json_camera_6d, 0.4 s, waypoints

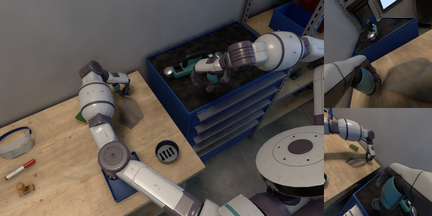R 179 -101 1038, 3 56 83, -78 -51 37, 40, tips 21 28 154, 30 88 155, 6 88 155. L -209 -80 1295, 4 58 81, -82 49 -31, 0, tips 19 -50 153, 29 -65 155, 7 -57 152. Camera 1032, -3 -57 -82
{"right": {"position": [0.179, -0.101, 1.038], "rotation": [-0.627, 0.654, -0.423, -0.778, -0.506, 0.372], "gripper": 0.040, "thumb": [0.021, 0.028, 0.154], "index": [0.030, 0.088, 0.155], "middle": [0.006, 0.088, 0.155]}, "left": {"position": [-0.209, -0.080, 1.295], "rotation": [0.574, 0.651, -0.496, -0.818, 0.487, -0.307], "gripper": 0.000, "thumb": [0.019, -0.050, 0.153], "index": [0.029, -0.065, 0.155], "middle": [0.007, -0.057, 0.152]}}

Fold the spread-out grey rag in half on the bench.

{"right": {"position": [0.179, -0.101, 1.038], "rotation": [-0.627, 0.654, -0.424, -0.778, -0.506, 0.372], "gripper": 0.040, "thumb": [0.021, 0.027, 0.154], "index": [0.030, 0.088, 0.155], "middle": [0.006, 0.089, 0.155]}, "left": {"position": [-0.211, -0.083, 1.301], "rotation": [0.575, 0.654, -0.492, -0.818, 0.484, -0.311], "gripper": 0.000, "thumb": [0.026, -0.086, 0.137], "index": [0.029, -0.042, 0.144], "middle": [0.007, -0.050, 0.149]}}
